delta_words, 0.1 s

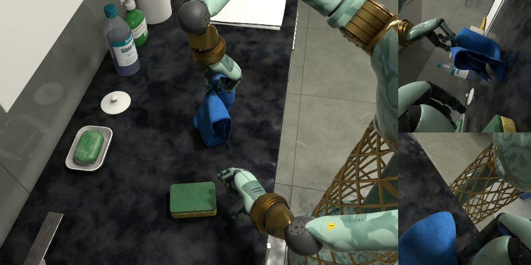R -6 586 535, -34 94 1, 94 34 -5, 2, tips 14 23 105, 15 39 104, 5 38 53. L 8 638 317, -49 85 20, 29 37 -88, 43, tips 13 -1 104, 13 -77 105, 6 -37 62. Camera 724, -6 81 59, 100 7 0

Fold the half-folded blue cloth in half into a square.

R right 0 close 2t499511498i501491497m500500500 L right 0 close 1t500500500i501499500m500500500
